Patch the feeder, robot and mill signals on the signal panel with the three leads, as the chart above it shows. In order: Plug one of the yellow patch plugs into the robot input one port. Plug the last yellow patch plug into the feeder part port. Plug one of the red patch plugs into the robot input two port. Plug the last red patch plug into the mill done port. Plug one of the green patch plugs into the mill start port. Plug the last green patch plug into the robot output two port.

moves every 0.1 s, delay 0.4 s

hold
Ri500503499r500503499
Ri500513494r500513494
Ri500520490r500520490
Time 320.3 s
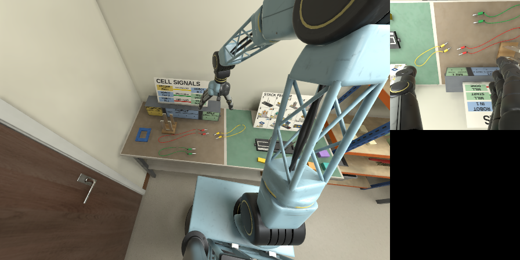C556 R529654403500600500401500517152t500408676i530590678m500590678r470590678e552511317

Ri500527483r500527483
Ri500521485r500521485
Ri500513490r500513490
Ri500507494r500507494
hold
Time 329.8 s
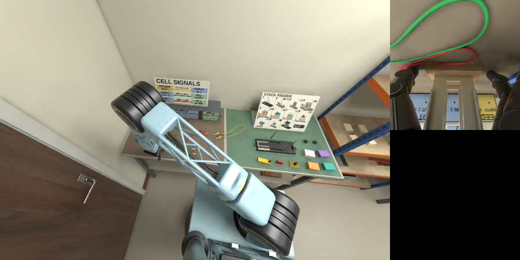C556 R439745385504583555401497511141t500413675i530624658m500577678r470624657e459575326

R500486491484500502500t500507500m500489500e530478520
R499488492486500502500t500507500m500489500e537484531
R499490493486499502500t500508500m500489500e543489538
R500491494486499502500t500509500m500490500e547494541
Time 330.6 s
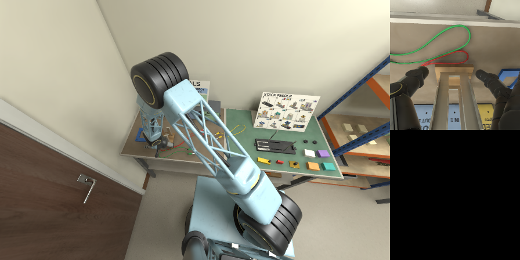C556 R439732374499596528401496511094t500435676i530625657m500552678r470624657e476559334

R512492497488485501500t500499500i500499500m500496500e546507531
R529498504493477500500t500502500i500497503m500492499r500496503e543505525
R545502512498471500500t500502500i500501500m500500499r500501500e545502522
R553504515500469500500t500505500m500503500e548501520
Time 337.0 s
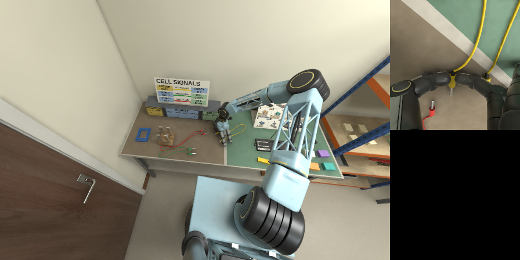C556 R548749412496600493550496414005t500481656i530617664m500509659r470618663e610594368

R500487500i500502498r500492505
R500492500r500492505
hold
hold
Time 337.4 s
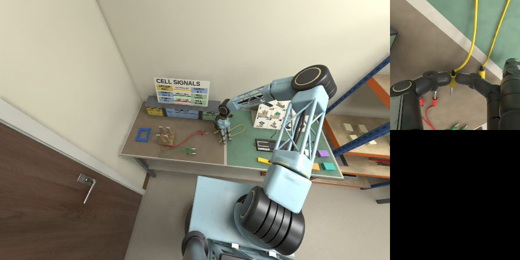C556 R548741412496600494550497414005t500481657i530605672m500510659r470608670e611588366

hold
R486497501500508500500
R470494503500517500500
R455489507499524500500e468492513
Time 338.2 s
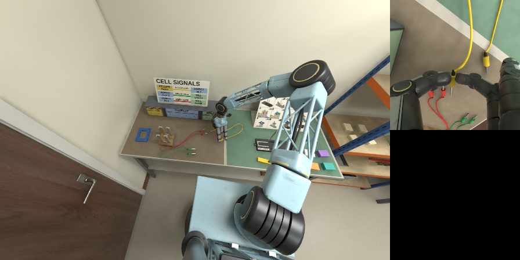C556 R540737413495600494536496407005t500481657i530602674m500510660r470599675e607584367

R448497519499531500500
R449498521499531500500
R448499523499530501500
R447501521500531501500
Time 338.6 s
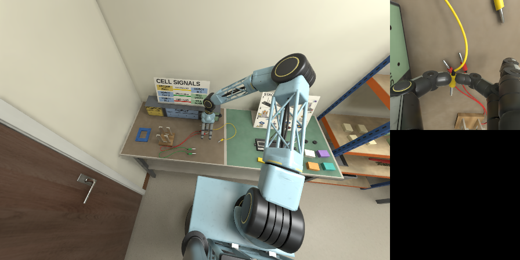C556 R517732418493600495493494400005t500481657i530602674m500510660r470599675e590581372

R446503518500531500500e452508507
R445501513500531500500
R446501509500532501500
R446502508500532501500
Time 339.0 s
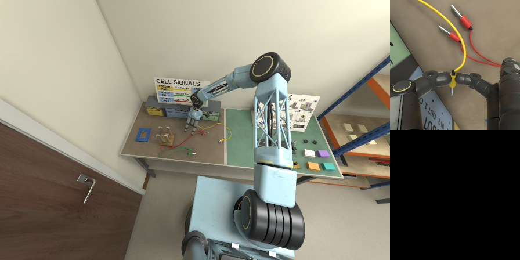C556 R495731426491600496450492414005t500481657i530602674m500510660r470599675e571583377

R446503508500532501500
R445503508500532501500
R446503507500531501500
R453505506501526501500
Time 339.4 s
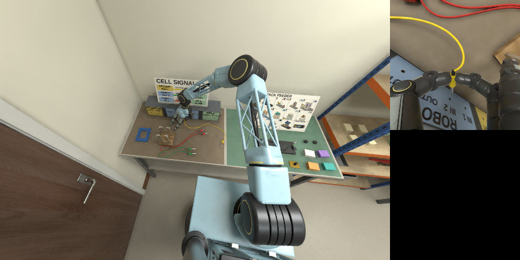C556 R472732431490599500416491446005t500481657i530602674m500510660r470599675e550586379

R464509506501519501500
R480513507501510501500
R493515508501504500500
R500510506
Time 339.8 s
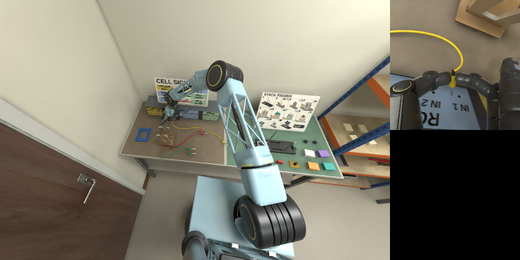C556 R450734435490599503401490488005t500481657i530602674m500509660r470599675e528589378

R501504502
hold
hold
hold
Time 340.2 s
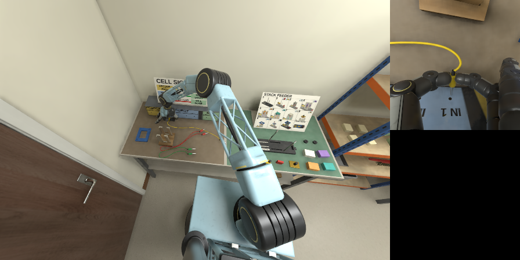C556 R442739438490599505401490502005t500481657i530602674m500509660r470599675e517596376

hold
R500499503497500500500
R501499507495499501500
R502499509496499501500
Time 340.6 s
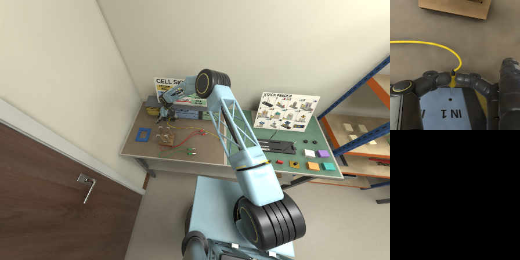C556 R442740438490599506401490501005t500481657i530602674m500509660r470599675e517597376

R502499507
R501498506
R501499507
R502500509
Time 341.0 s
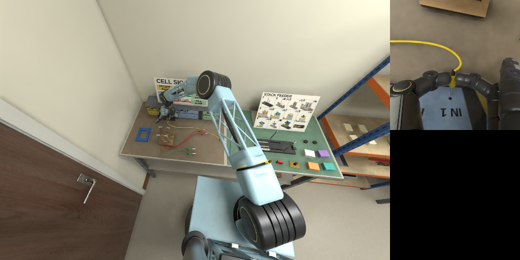C556 R442739440489599502401489501005t500481657i530602674m500509660r470599675e518599377

R502500510
R501500510
R502499511
R502498510
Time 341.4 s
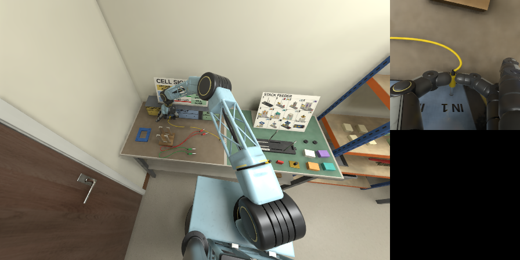C556 R443739443489599501401489501005t500481657i530602674m500509660r470599675e519602378

hold
hold
Rt500513493i500505497m500478485r500501499
R502498506499501500500t500504498i500502499m500491496r500500499
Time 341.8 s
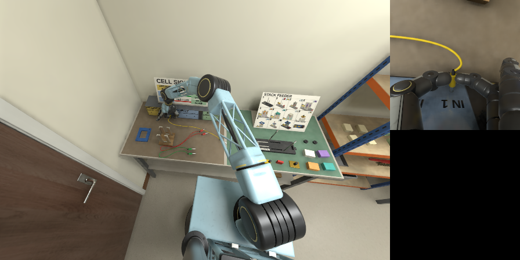C556 R443739446489599501401489501005t500482657i530602674m500510660r470599675e519605379

Rt500499500i500501500m500499500r500501500
Ri500499500m500500499r500499501
R502498505t500499500m500500499r500500501
Ri500497502m500500499r500499500
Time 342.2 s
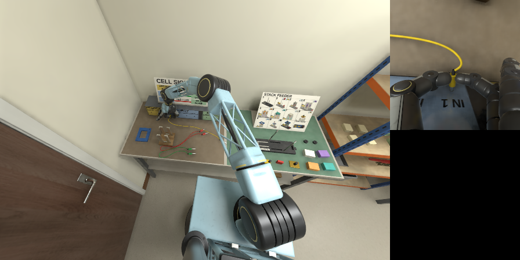C556 R443739446489599501401489501005t500481657i530602674m500510660r470598675e519605379

Rt500497500i500501500m500503499r500502499
Rt500493500i500510494m500509499r500512492
Rt500494500i500511493m500510499r500514491
Rt500498500i500515489m500506500r500522484
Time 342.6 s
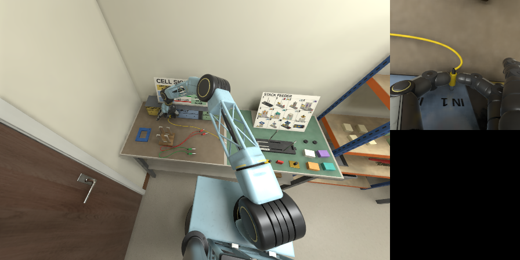C556 R443739446490599502401490500009t500480657i530601674m500512661r470600675e518605379

Rt500501500i500509493m500501500r500518486
R500497501500501500500t500503501i500507494r500514488
R499498497501500500500t500504501i500509492r500509492
R498500492502499500500t500501500r500503497
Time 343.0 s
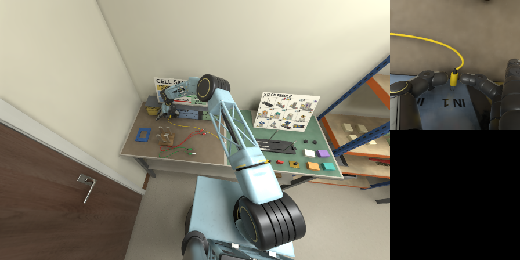C556 R443740446490599502401490500023t500474657i530610669m500520660r470610669e518605379

R499504488503498500500t500504498i500502498m500495498r500498502e501490498
R499503490503498501500t500509495i500494505m500486493r500493506
R499501494502498501500t500502501i500501499m500499501r500498501
R500501498501499500500t500502502m500500503r500501499
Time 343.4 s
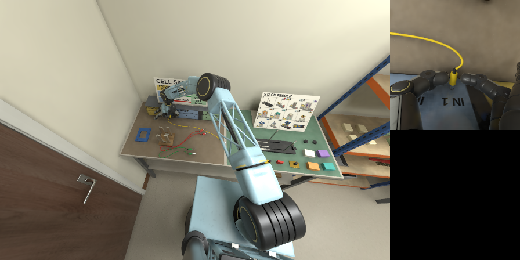C556 R443739446490599504401490499020t500477658i530621660m500520660r470627655e518603378

Rt500502500i500503498m500496500r500501499
Rt500510494i500495504m500483491r500495504
Rt500513492i500493506m500480488r500493506
Rt500515492i500492506m500478486r500492506
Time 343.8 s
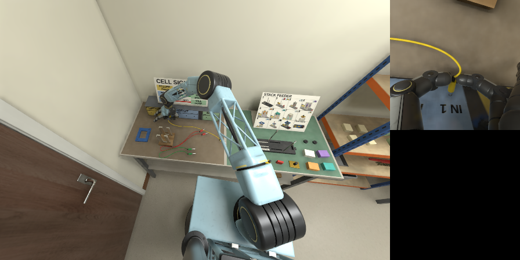C556 R442740442489599508401489495010t500481657i530621660m500514658r470622659e518600378

R500499501t500513494i500492506m500481489r500492506
R500499504t500511495i500492506m500484491r500492506
R501499507t500510496i500492505m500486493r500492505
R502499510t500508497i500494504m500488495r500492505
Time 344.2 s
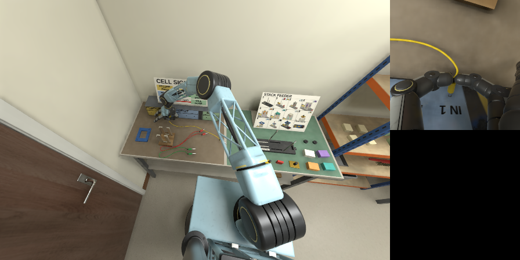C556 R442741442489599508401489495001t500485655i530618662m500509657r470619662e518599377

R502498512t500506498i500497502m500491496r500496502
R502499514t500504499i500502499m500494498r500502499
R502500515t500503499i500505496m500496498r500506496
R502500513i500507495r500508495
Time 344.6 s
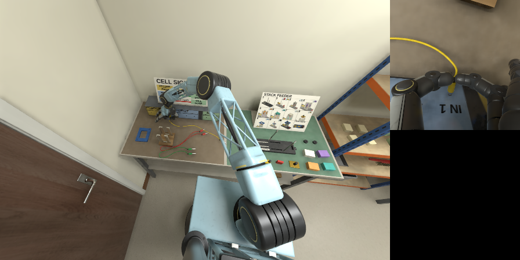C556 R442740443489599508401489496001t500485656i530608669m500509658r470609669e518600378

R502500513i500506496r500507496
Ri500505497r500505497
Ri500503498
Rr500501499
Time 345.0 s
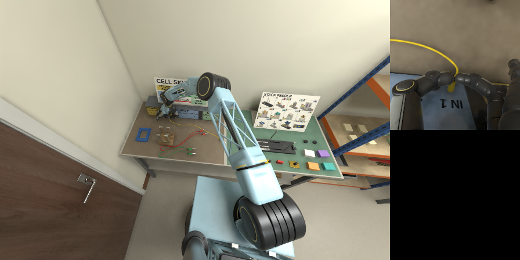C556 R443740446489599508401489496001t500485657i530610668m500510659r470610668e518602378

Ri500501499
Rm500496498
R501500508t500499500i500503498m500499499r500502498
R501500505t500495501i500506495m500506500r500506495
R501500503t500491502i500506494m500510501r500507494
R502500502t500491502i500504496m500511501r500506495
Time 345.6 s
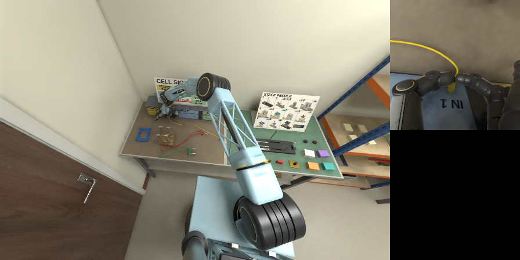C556 R443740447489599508401490496001t500486657i530617664m500510659r470617664e518603379

R502500502t500491502m500508501
R500499497t500496500m500503500
R497489491t500499500
R499479486
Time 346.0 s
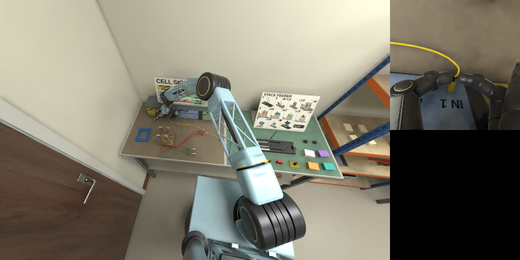C556 R443740446489599508401489496013t500481657i530620661m500517660r470622659e518602378

R513478486500502500500i500505496
R531485488500504500500
R545491491499506500500
R550494491499508500500i500501499
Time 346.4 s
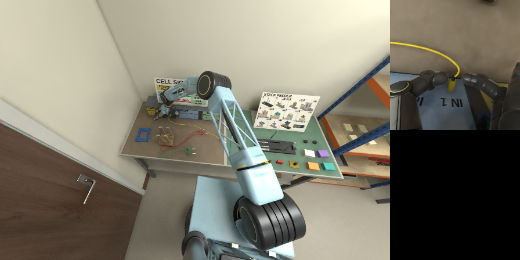C556 R442738444489599508401489495023t500476658i530620661m500522660r470625657e518600377

R551497485499512499500
R548499478499516499500
R544499469499520499500e506466487
R542499463499524499500
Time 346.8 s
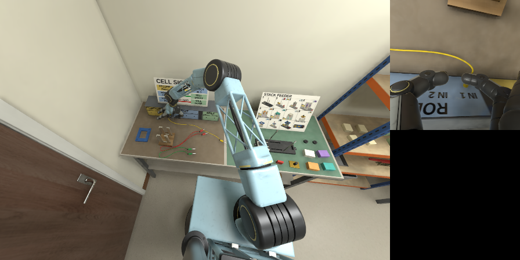C556 R456732440489599509401489502023t500476658i530625657m500522660r470625657e525587376

R539499459499526499500
R536500458498527498500
R536502459498528498500
R538503461498529498500
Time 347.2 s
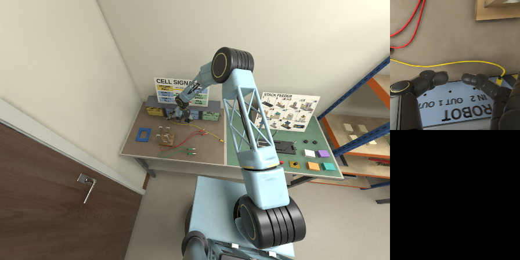C556 R475731430492599511404490527023t500476658i530624657m500522660r470625657e531573372

R542503465498530499500
R545503470498530499500
R547505476498531499500
R548507481498531499500
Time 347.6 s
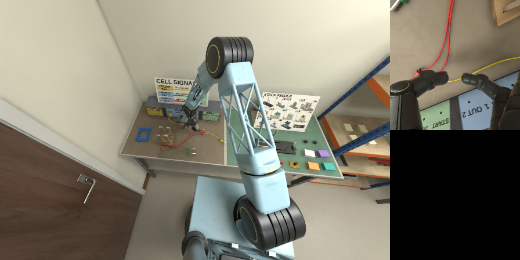C556 R491732413498599511422491562023t500476658i530624657m500522660r470625657e524560364

R550508487498531499500
R552508492498530499500
R553508493498530499500
R551507494499529499500
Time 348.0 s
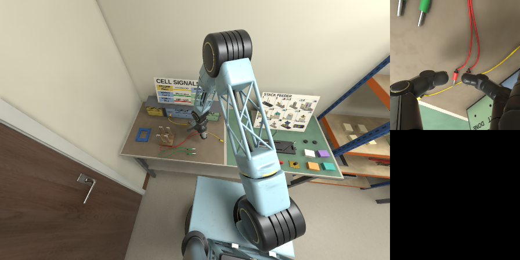C556 R510733401503600509457493590023t500476658i530625657m500522660r470625657e521555360

R550508494499528500500
R547508494499526500500
R537507495499520500500
R523505497499513500500
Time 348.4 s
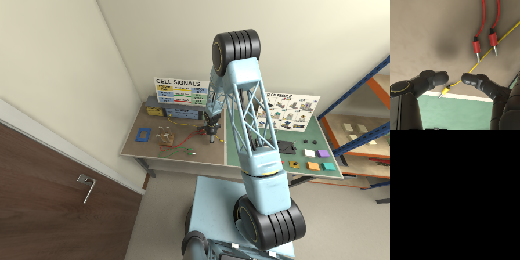C556 R531737398507600505500495600023t500476658i530625657m500522660r470625657e528556362

R511502498500507500500
hold
hold
hold
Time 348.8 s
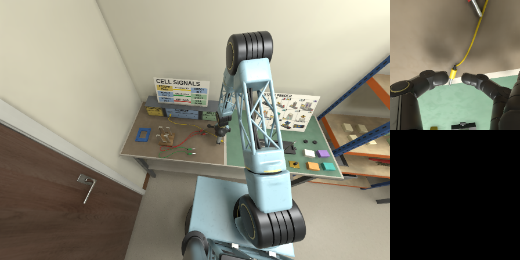C556 R548740395507600501533497594023t500476658i530625657m500522660r470625657e539558366

R501507500
R502514500500502500500
R501518499
R500517500500502500500
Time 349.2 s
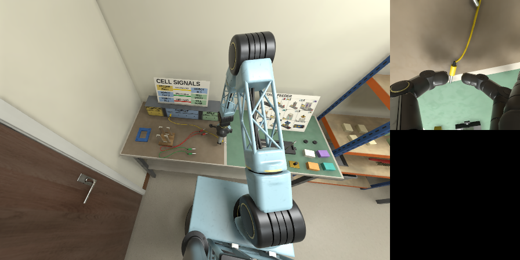C556 R550740395507600501537497593023t500476658i530625657m500522660r470625657e541559367

R500515500
R500512499t500502500m500498500
R500508499t500505500m500495500
hold
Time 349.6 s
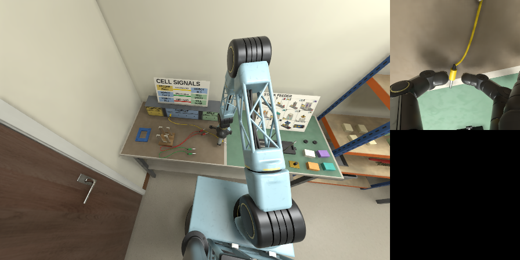C556 R551746395507600500539497592023t500476658i530625657m500522660r470625657e541563369

R500503501m500495500
Rt500503501m500495500
R500502501500501499500m500495500
Rt500503501m500495500
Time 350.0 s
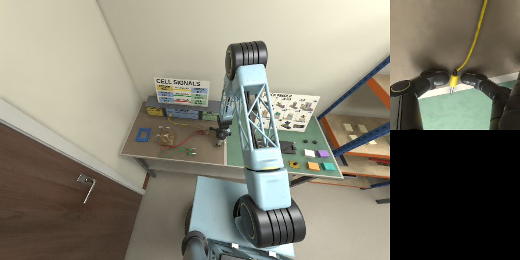C556 R551750395507600500539497592017t500479657i530625657m500519660r470625657e540567372

R500501501t500501499i500499501m500495498r500499501
Rt500508495i500496504m500485491r500494505
R500499500t500515490i500493506m500476482r500493506
R500495499t500516490i500491507m500474482r500492506
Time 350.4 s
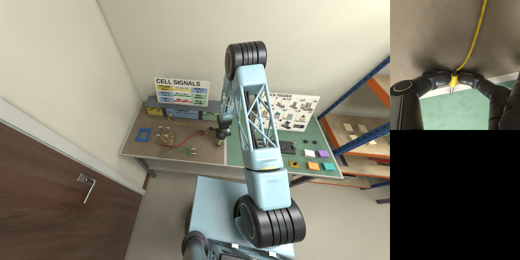C556 R550749395508600500540497592010t500481658i530625657m500514660r470625657e540567372

R500489499t500518490i500491507m500474483r500492506
R501484499i500494504r500492506
R500480500i500497502r500492505
R499479500m500473482r500492505
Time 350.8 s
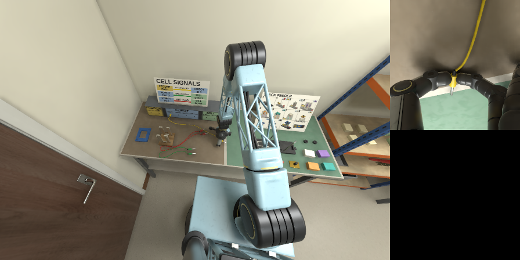C556 R551749395508600500540497592006t500482656i530618663m500511658r470619662e539567371

R499482500r500492505
R500487500i500502498r500492505
R501493500r500492504
hold
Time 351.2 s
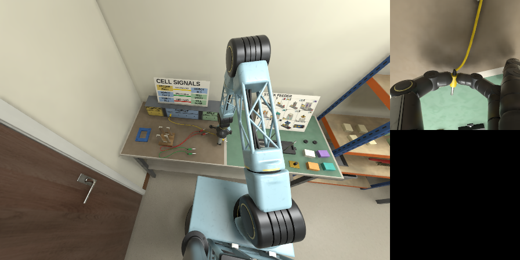C556 R551742395508600500540497592005t500483657i530606672m500512659r470609669e540562368

R500500500r500495502
hold
hold
hold
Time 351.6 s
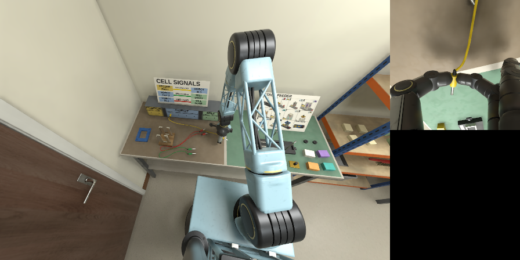C556 R551738395508600500540497592005t500483657i530603674m500512659r470599674e540557365

R500499503500490500500
R501498507501481500500
R502497511501473501500
R504496513501468501500
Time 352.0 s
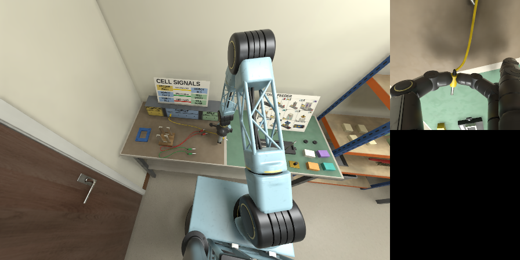C556 R551738395508600500540497592005t500483657i530602674m500512659r470596676e540557365

R504495515501465500500
R502494515501464500500
R501495517500464500500
R502496519500465501500
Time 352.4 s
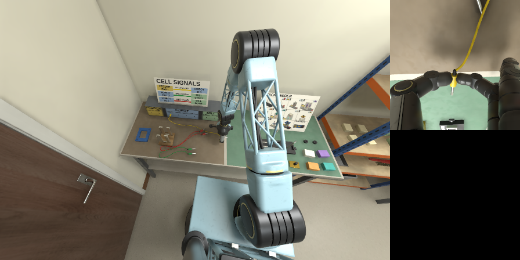C556 R551737398507600503511496599005t500483657i530602674m500512659r470596676e543557365

R502497521501465501500e538503501
R501496523501465501500
R499496525500465500500
R498497527500465500500
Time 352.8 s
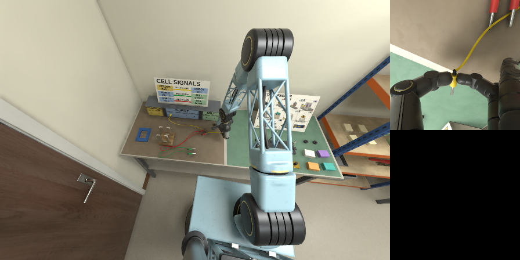C556 R552735405505600507460496592005t500483657i530602674m500512659r470596676e551556366

R495497527500465501500
R491497526501466501500
R478497523501471501500
R461497519500479501500
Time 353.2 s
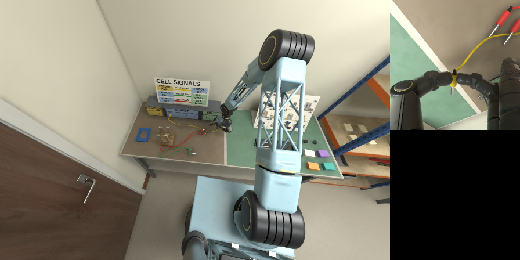C556 R551733415500600508420495560005t500483657i530602674m500512659r470596676e567558366

R448496513500488500500
R444497507501495500500
R441499504501498500500
R440500505501498500500
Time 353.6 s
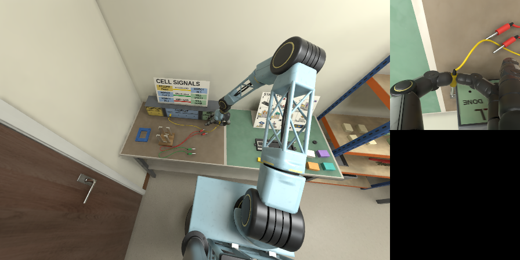C556 R544732425496600507402494519005t500483657i530602674m500511659r470596676e581565367

R441499506e465509508
R442497506500498501500e468510507
R443497506500498501500e468511506
R444498506500498500500
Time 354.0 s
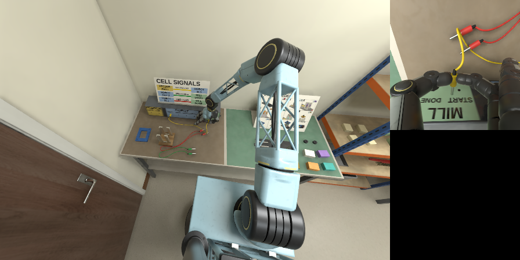C556 R522731428496600507401495510005t500483657i530602674m500511659r470596676e569567371

R445498507501498500500
R447497507
R447497505500499501500
R445497504
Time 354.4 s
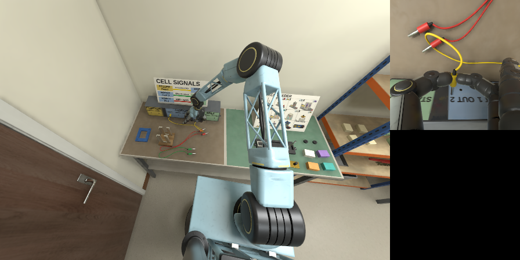C556 R497731431495600507400494508005t500483657i530602674m500511659r470596676e554571374

R443499503501499501500
R440500504501500502500
R441499504e468521501
R444498504500500502500
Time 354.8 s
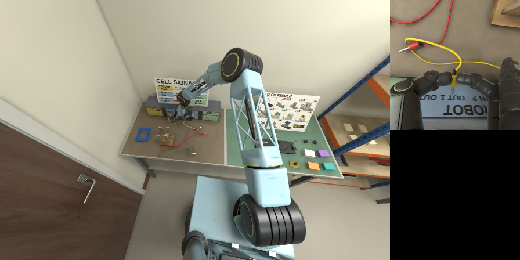C556 R475729433495600507400494506005t500483657i530602674m500511659r470596676e541576375

R444498504501499502500
R443501503
R445509502502498502500
R449515502502497502500t500517489m500474483r500499501
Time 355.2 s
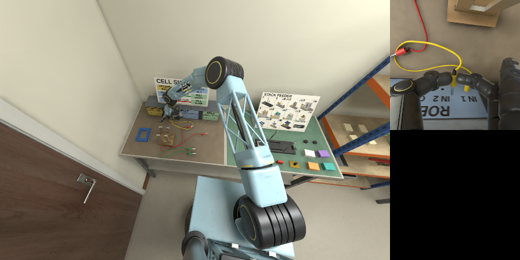C556 R451729434493600507400493506005t500483657i530602674m500511659r470596676e526584376

R459518504502496502500
R469517508502497501500
R483516512
R493512513
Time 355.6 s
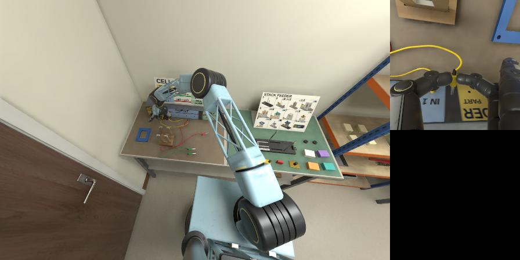C556 R428731436491599508400491503005t500483657i530602674m500511659r470596676e512594374

R499507509
hold
hold
hold
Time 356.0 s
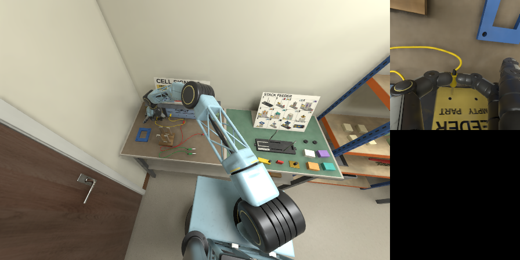C556 R416738439490599508400490500005t500483657i530602674m500511659r470595677e501608372

hold
hold
R502500505499500500500
R503501509497501500500
